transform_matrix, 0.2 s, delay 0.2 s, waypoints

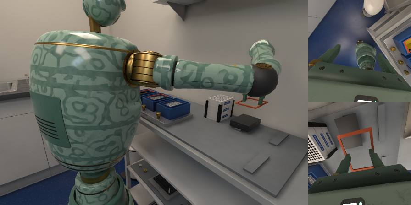R 456 -536 170, 1 -2 -100, -35 -94 2, 55. L 380 345 219, 0 0 -100, 29 -96 0, 110. Base. Camera -368 -533 400, 80 50 -33, 53 -85 1
right matrix: 0.935 -0.354 0.005 0.456 -0.354 -0.935 -0.020 -0.536 0.012 0.017 -1.000 0.170; gripper: 0.055
left matrix: 0.958 0.288 0.003 0.380 0.288 -0.958 0.004 0.345 0.004 -0.003 -1.000 0.219; gripper: 0.110
base: 0.000 0.000 0.000

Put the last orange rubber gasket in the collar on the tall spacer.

right matrix: 0.937 -0.350 0.005 0.449 -0.350 -0.937 -0.004 -0.430 0.006 0.002 -1.000 0.169; gripper: 0.060
left matrix: 0.960 0.278 0.009 0.380 0.278 -0.960 0.005 0.345 0.010 -0.002 -1.000 0.219
